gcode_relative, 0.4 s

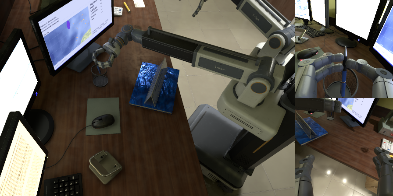R 602 -146 235, 39 75 -54, 92 -33 20, 126, tips 0 -75 146, 12 74 147, -12 74 147. L 714 498 144, 0 97 -23, 100 2 8, 3, tips 0 12 129, 12 -8 131, -12 -8 131. Camera 110 1001 919, 30 -52 -80, -79 -60 10

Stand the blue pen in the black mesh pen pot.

T2 G91 G1 X4.8 Y-2.0 Z-20.1 A0.0 B1.2 C-0.2 S0.0
